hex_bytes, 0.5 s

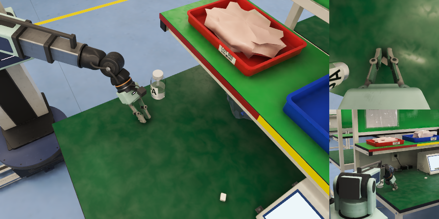R -70 768 547, 45 81 -38, -65 0 -76, 13. Base. Camera 788, 1 80 60, 100 -1 0

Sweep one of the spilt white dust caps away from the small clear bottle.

57E80264280A7C87FEDC6800800800
